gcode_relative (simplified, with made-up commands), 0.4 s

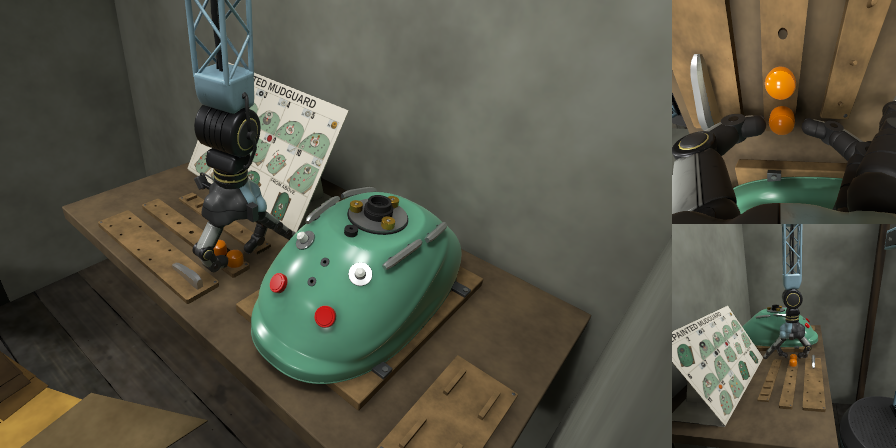R 589 116 24, 0 0 -100, 100 0 0, 44, tips 0 -35 158, 30 124 157, 0 33 160, -30 123 158. Base. Camera 148 -490 626, 64 52 -57, 66 -74 7

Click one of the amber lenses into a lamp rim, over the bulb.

G91 G1 X0.1 Y0.0 Z-5.3 A0.0 B0.0 C0.0 S44.4
